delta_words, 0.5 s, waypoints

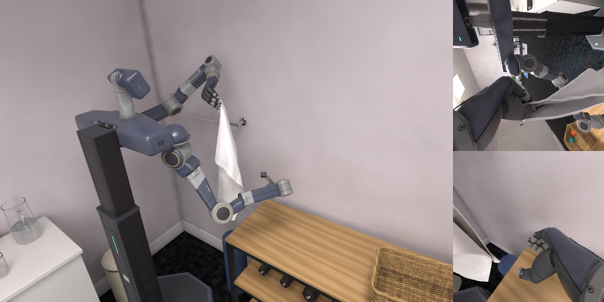R 112 837 1203, -58 77 26, 41 0 91, 50, tips 15 15 124, 21 79 125, 4 79 125, -12 80 122, -27 82 109. L -67 345 1229, 53 65 -55, 78 -12 61, 0, tips 17 -41 125, 22 -52 126, 3 -49 125, -12 -47 122, -28 -49 110. Camera 999, -4 42 91, 100 8 0

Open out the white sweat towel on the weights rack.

R right 0 open 1t500501500i500500500m500500500r500500500l500500500 L right 0 tipaway 0t503467483i497522491m501508496l500499500
